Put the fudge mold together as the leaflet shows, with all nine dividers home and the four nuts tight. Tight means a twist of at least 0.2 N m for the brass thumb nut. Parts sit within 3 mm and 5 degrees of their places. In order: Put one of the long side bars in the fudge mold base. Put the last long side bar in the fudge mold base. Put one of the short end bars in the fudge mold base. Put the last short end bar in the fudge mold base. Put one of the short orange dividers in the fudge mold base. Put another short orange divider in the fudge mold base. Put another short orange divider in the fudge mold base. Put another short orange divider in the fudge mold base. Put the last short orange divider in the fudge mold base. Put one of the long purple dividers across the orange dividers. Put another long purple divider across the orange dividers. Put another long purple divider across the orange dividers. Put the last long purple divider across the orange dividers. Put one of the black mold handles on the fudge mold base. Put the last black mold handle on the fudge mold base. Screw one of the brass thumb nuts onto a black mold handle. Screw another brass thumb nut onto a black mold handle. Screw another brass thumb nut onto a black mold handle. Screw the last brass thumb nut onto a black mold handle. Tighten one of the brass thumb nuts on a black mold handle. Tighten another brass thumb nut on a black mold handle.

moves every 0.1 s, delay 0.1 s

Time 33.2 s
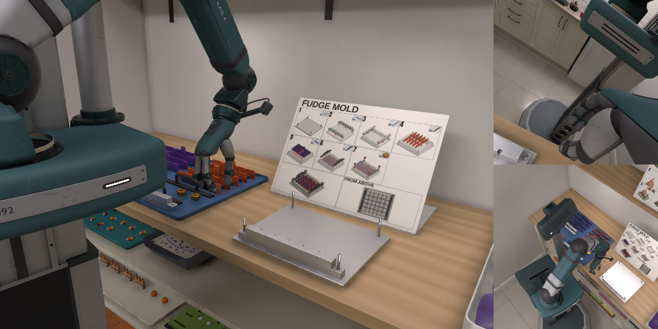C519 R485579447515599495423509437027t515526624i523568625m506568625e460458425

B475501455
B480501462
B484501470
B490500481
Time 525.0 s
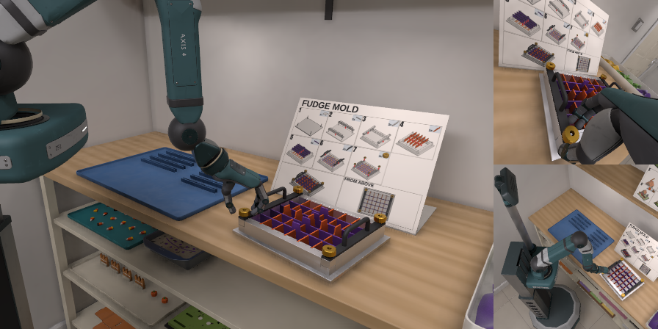C519 R497596456500598522600500501034t515522624i523571626m506571625e457458437

R500479500
hold
R500497500
R500500500500500501500
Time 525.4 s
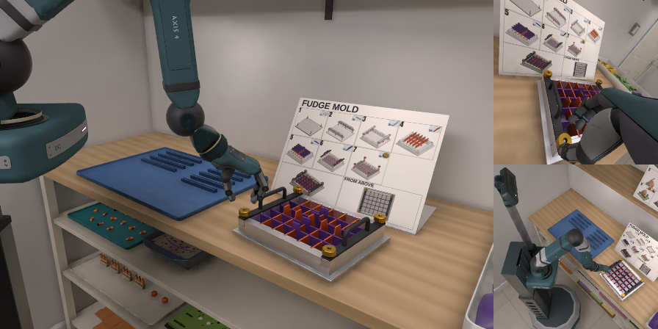C519 R497590456500598522600500501034t515522624i523571626m506571625e453453436

hold
hold
R504490503498497499500
R510482508496493498500
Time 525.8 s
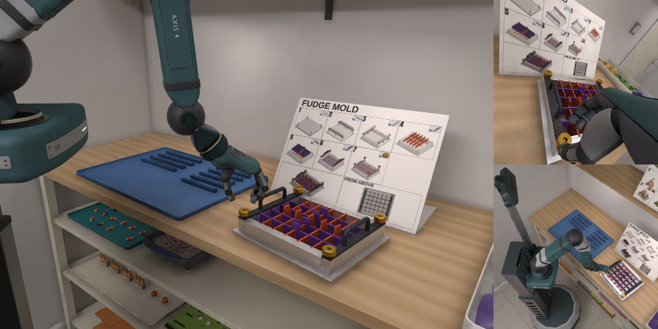C519 R497590456499598522600500502034t515522624i523571626m506571625e452452436

R520481519492486497500
R529487529489480495500
R535493536487476494500
R535497538486475494500m500501500
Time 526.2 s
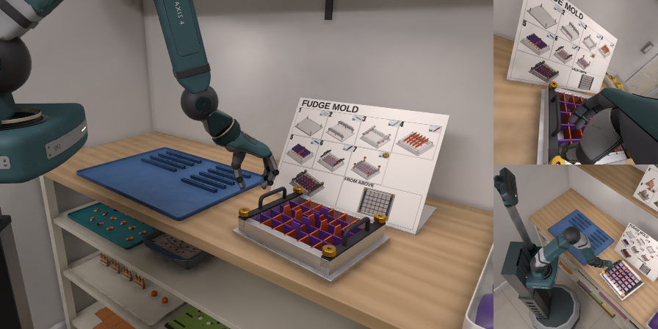C519 R507583465502600509597496524034t515522624i523571626m506571625e449451439

R534498538486475493500
R533499537486476492500t500499500i500501499
R533501537486476492500
R532504536487477492500i500501500
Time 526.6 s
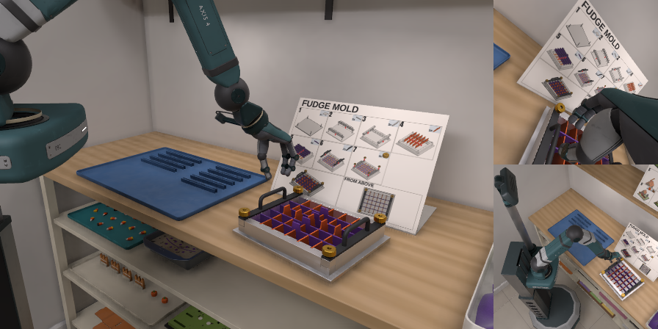C519 R522583479512599490581496558035t515522624i523571625m506572625e453457446

R528508532489480493500
R523513525491485494500
R513515514495491496500
R504514505
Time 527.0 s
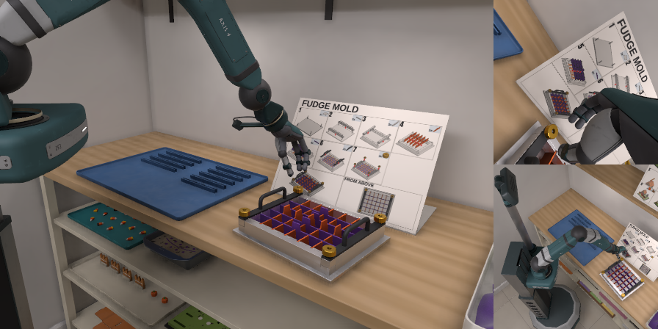C519 R533587491524595479563501577036t515522624i523572626m506572625e458467452

R500508500
hold
hold
hold
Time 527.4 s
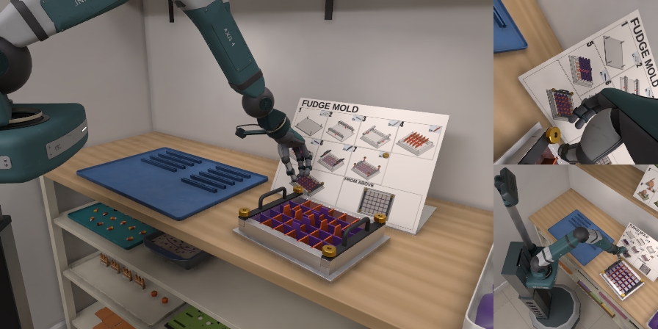C519 R534589491525595479562500578036t515522624i523572626m506572625e458468452

R500507500502504502500
R501514499504507504500t500501500i500499500
R501516499503506503500t501506499i500497499m500498499
R501514499t500502500i500498500m500498500
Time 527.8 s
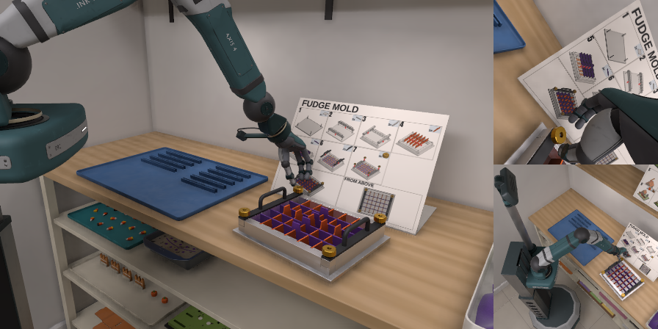C519 R534594491520596482567500574034t515523624i523571625m506572625e460471453

R500513500t501509498i500495499m500496499
R500512500500500500500t500499501i500500501m500499501
R500508500t501508498i500496499m500497499
Rt500496501i500501500m500501501
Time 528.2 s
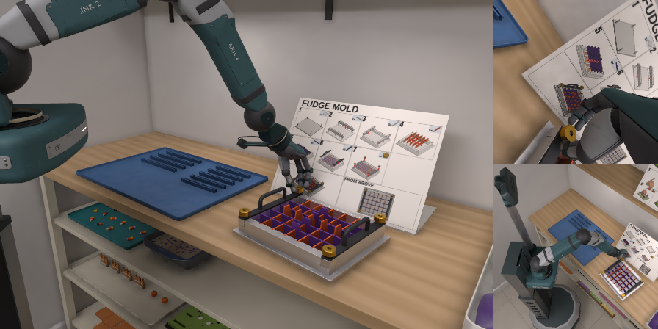C519 R534599491520596482568500574028t515526624i523569625m506569625e462475453

hold
Ri500497501m500497501
Rt500499500i500497500
Ri500496500m500495500
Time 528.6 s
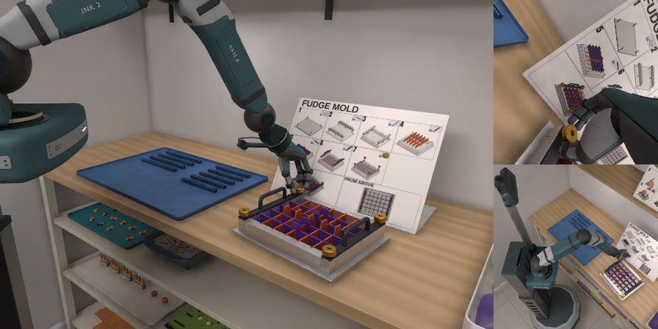C519 R534599491520596482568500574028t515524624i523566625m506567625e462475453

Ri500495500m500495500
Ri501500500m500495500
Rt500499500i500501500m500495500
Rt499500500i500498499m500499499
Rt500510498i499493498m500496497
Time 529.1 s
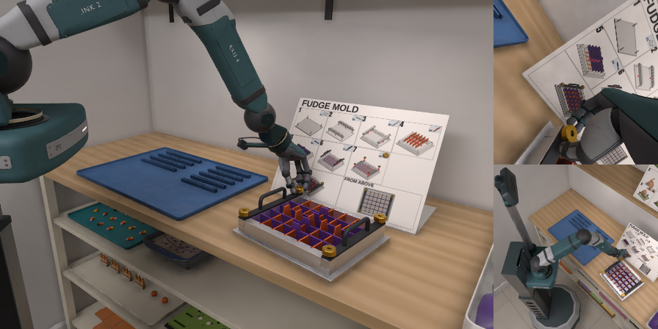C519 R534599491520596482568500574025t515524624i524565625m506562626e462475453

Rt502524493i498486496m499489494
Rt504535486i497481493m499483492
Rt505536484i497480492m499482491
Ri497479492
Rt505535484m499482491
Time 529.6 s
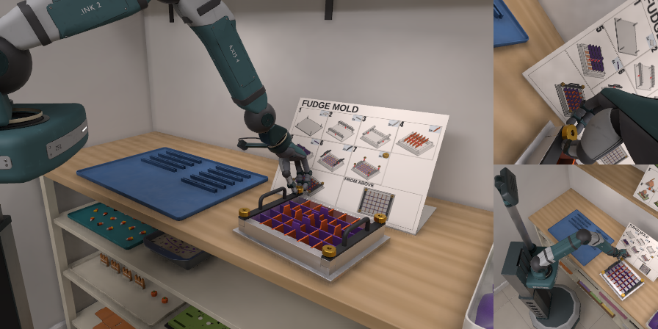C519 R534599491520596482568500574018t514529623i524563625m506561624e462475453

hold
hold
Ri496479492m502485493
hold
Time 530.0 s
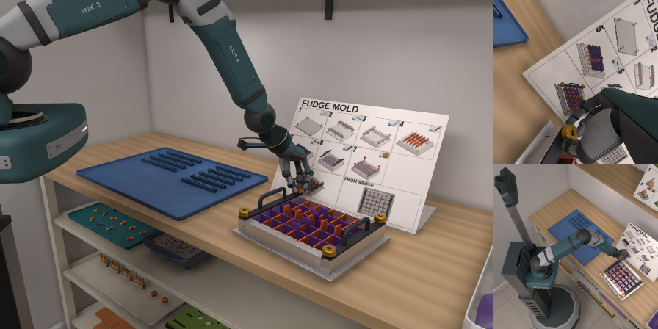C519 R534599491520596482568500573016t514529623i525563625m504559624e462475453

hold
hold
Rt503527490i496484494m499488494
R498499500t501510497i498494498m499496498
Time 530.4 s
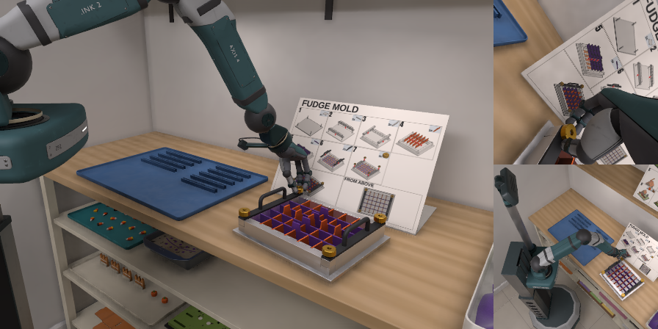C519 R534599491520596482568500573018t515529623i525563625m506560625e462475453

Rt500499500i500501500m500501500
R499500501t501508499i498497499m500498499
R498500501t502524494i497489497m500490496
R498499501t505538485i496481494m499483492
Rt506542481i496479492m499480490
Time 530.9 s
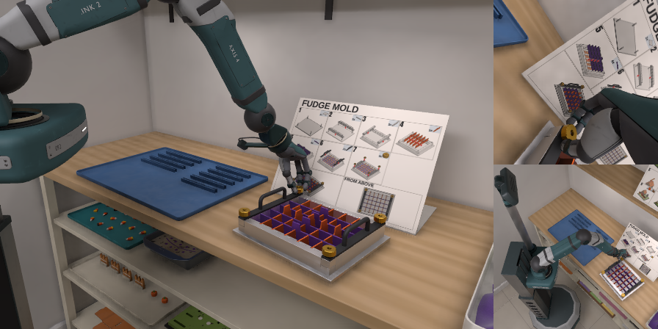C519 R534599491520596482568500573018t514530624i524564626m506561625e462475453

R498500502
R498500502
Rt506541480
hold
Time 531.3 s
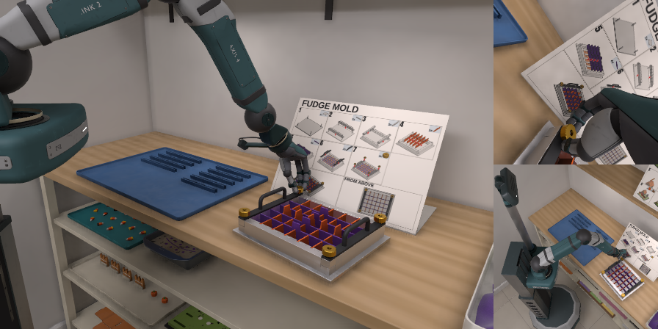C519 R534599491520596482568500573018t514529625i524563625m509561625e462475453

hold
Rt503522493i498490497m497489496
R498500501t500499500i500499500m500499500
Rt500498500i500502500m501502500
Rt502511498i499496499m498495498
R498500500t504528491i498489496m497487494
Rt506541483i497481494m496480491
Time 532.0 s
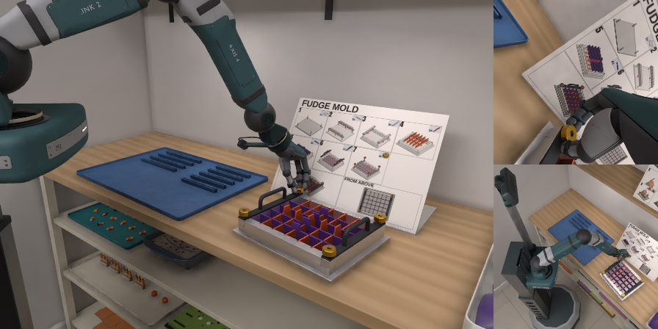C519 R534599491520596482568500574021t513528625i524564626m508563626e462475453

Rt508544479i497479492m498477489
hold
Ri496479491
Ri495478491m504485491
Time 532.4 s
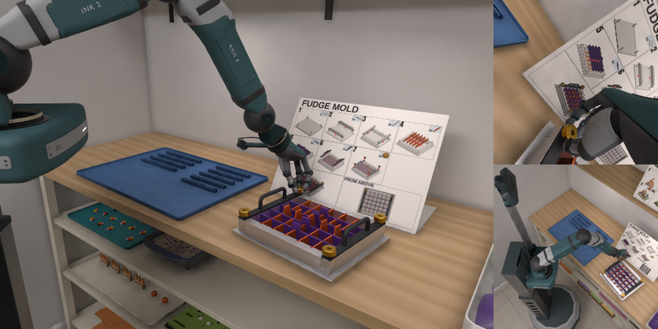C519 R534599491520596482568500573013t513531625i526564626m500555624e462475453

Ri495477490
R500500502
R500500500
hold
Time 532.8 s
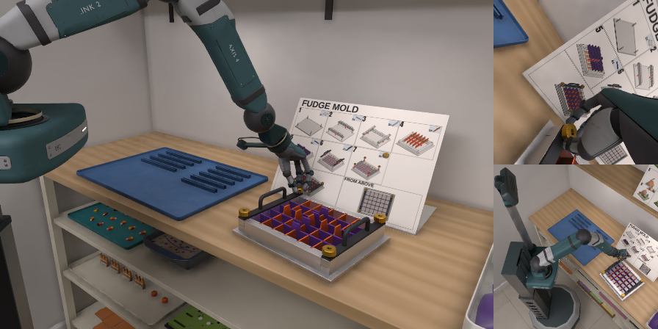C519 R534599491520596482568500573013t513531625i526564625m500555624e462475453

hold
Rt507541479i494475490m505486492
Rt505536484i495479492
R499500502t502516495i498491497m502494497
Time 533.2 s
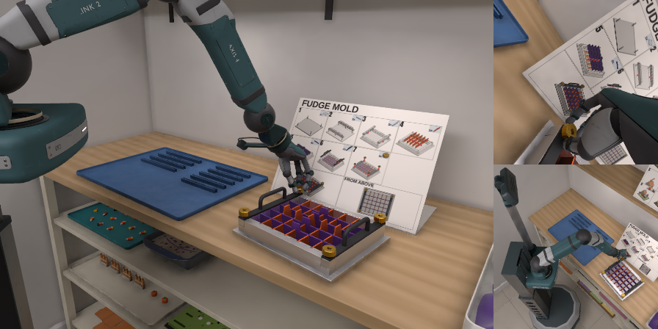C519 R534599490520596482568500573015t513532624i524565626m505558625e462475453

Rt500499500i502500500m494498499
Rt501497500i502504500m493501500
R497500502t503495500i501505500m495503500
Rt505490499i500510499m498512500
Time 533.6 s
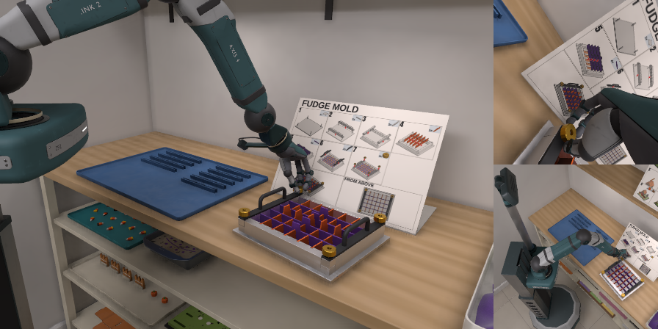C519 R534599491520596482568500574019t510528625i526566626m501558625e462475453

Rt505491499i499506500m502514500
Rt503495500i499502500m505513500
R501500499t501500501m504505501
Ri499498500m503500501
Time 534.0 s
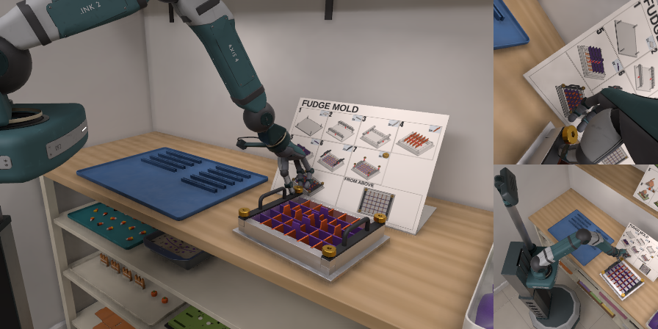C519 R534599491520596482568500574037t515520624i525572625m503572625e462475454

R500499499t500502500m502498500
R500495499m502499500
R500490499
R500482500
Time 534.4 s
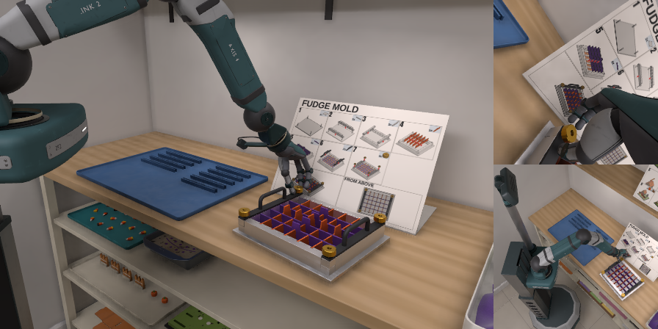C519 R534597491520596482568500574034t515522624i524571625m506571625e461473453

R500477501
R499482501
hold
hold
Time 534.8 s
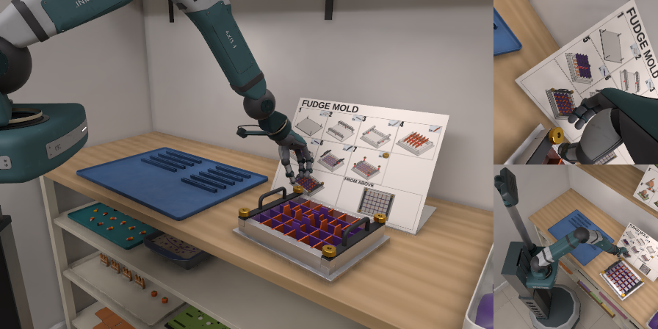C519 R534590491520596482568500574034t515522624i524571625m506571625e459469452

R501500500
hold
hold
hold
R500500499
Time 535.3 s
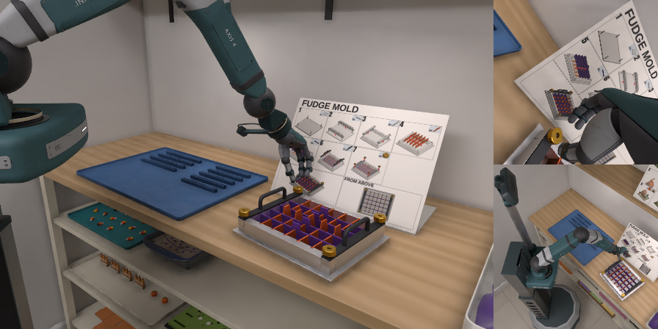C519 R534590491520596482568500574034t515522624i524571625m506571625e459469452

hold
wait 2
R500507500i500501500
R500513501t500501500i499500500
R500515501i500499500
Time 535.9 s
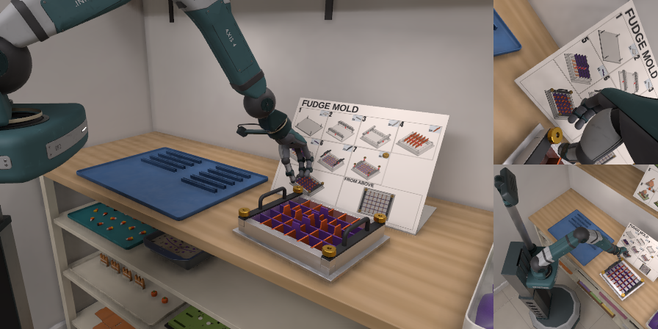C519 R534592491520596482568500574034t515522624i524571625m506571625e460470452

R499514501t499500500i499500500
R499513500t500506499i500497499m500497499
R499511500t500504500i500496500m500495500
Rt500504500
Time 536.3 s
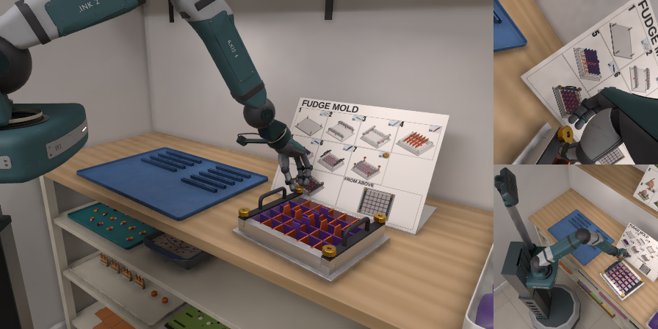C519 R534598491520596482568500574030t515525624i523570625m506570625e461474453

Rt500502501i500497501m500496501
Rt500498500i500496500m500495500
R500500499i500495500m500495500
Ri500495500m500499500
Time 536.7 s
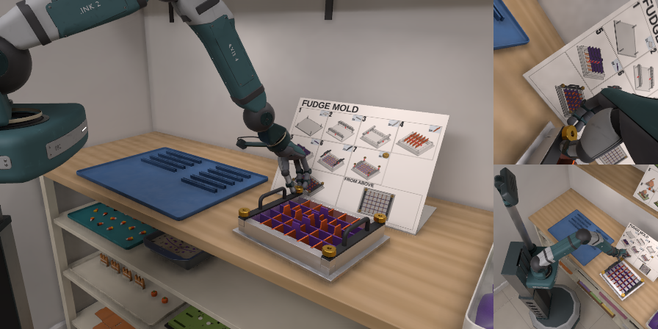C519 R533598491520596482568500574024t515526624i524565625m506565626e462475454

R500501499t500508498i500497499m500496498
Rt502524493i498490496m499490495
Rt504536486i497483493m499483492
Rt504535485i497482493m499483492
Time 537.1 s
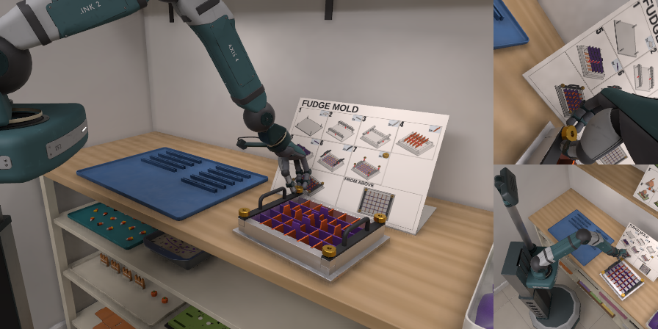C519 R534599491520596482568500574020t515529623i524564625m506563625e462475454

Rt503527490i498486495m500487494
R501500500502503502500t503525491m500488495
R502500499505509505500
R502500499508514507500i498487496
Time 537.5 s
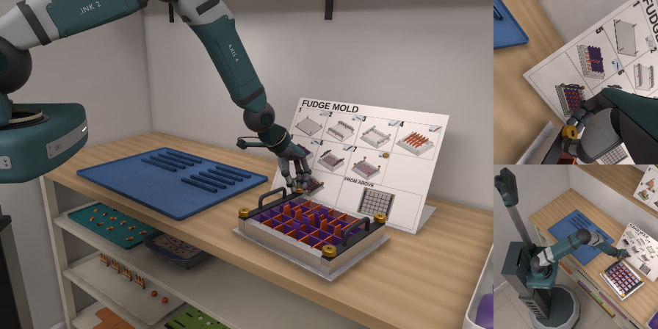C519 R534599491517597483570500571019t514529624i524563625m506563625e462475453

R502500499509515507500
R502500498509515507500
R502500498509515506500t505530488i497485495m499486494
R501500498509515506500t506533486i497483494m499484493
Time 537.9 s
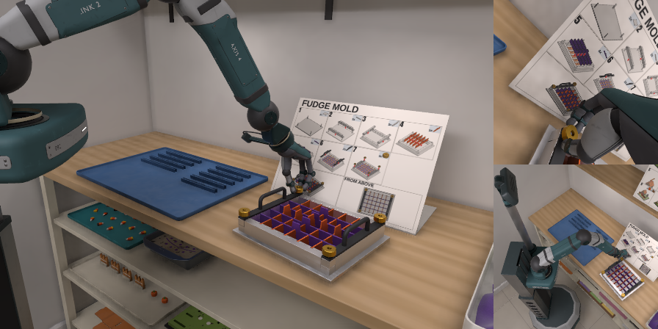C519 R534599491505600493584500555018t514530624i524563625m506563624e462475452

R501501498510516505500t506537483i497481492m499482492
R501501498510516505500t506536483
R500501497510515504500m500483492
R500501497510515503500
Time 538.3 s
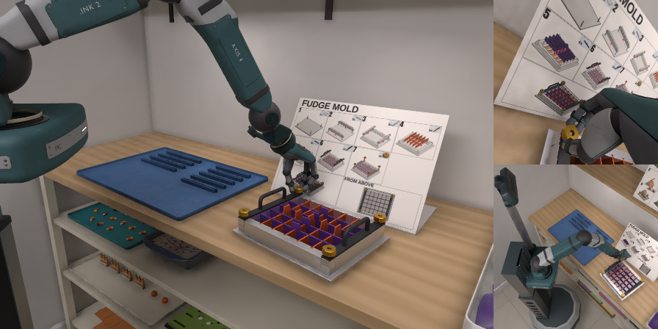C519 R534599491497600507594500535017t514530624i524563625m505562624e463475451

R500501497511515503500
R499501498509512502500
R499501499505506501500
hold
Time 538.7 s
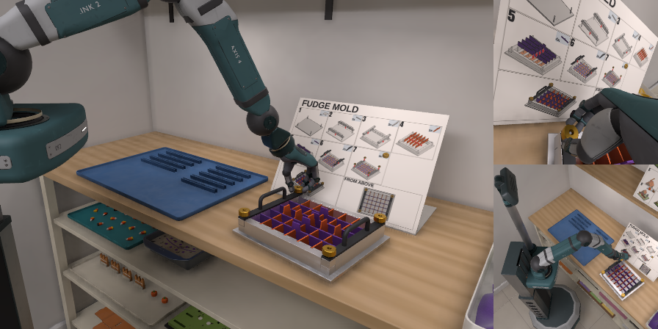C519 R534599490497598520599500517017t514530624i525563625m506562624e463475450

hold
R500500500t505528489i497486494m499488495
Rt501510498i499495499m500496499
Rt500499500i500501500m500501500
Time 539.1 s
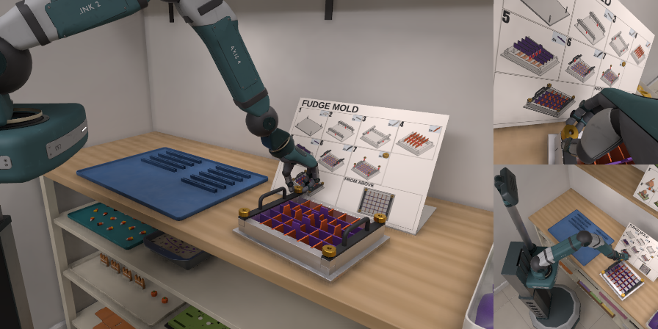C519 R534599490496598521599500516018t515530624i525563625m506562624e463475450

R500501501499498500500t499497500i500503500m500503500
R499501503492488498500
R499500505484477495500m500502500
R498500505480470492500
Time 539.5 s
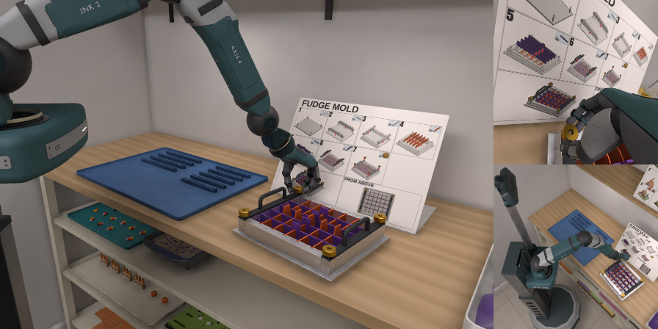C519 R534599491497599512596500527024t514527624i525566625m506565624e463475451

R498500504480469490500
R497500503481470488500
R496500503483472487500t501504500i499495500m500503501
R497499502490482491500
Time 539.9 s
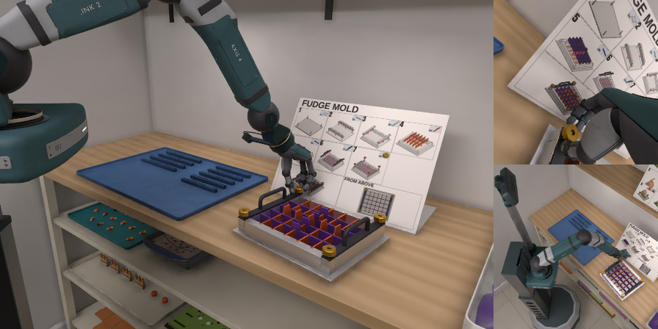C519 R534599491513598486575500566024t514527624i525566625m506566624e462475453

Rt501504501i499495500m500502501
Rt501505499i499496499m500498500
R500500500500500500500t502521493i498489496m500490497
Rt504534484i497482492m499483493
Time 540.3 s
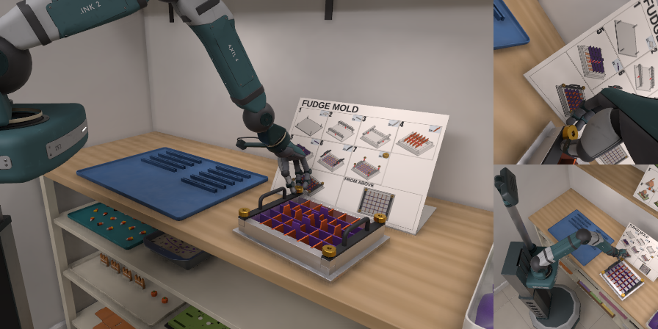C519 R533599491520596482568500574022t515529624i524564626m506567625e462475454

Rt505537482i497480492m499483493
Rt504532486i497482493m499486494
Rt503530487i497483494m500487495
R501499500500501501500t504535483i496481493m500484493
R502499500503506503500t505537482i495480493m500483493
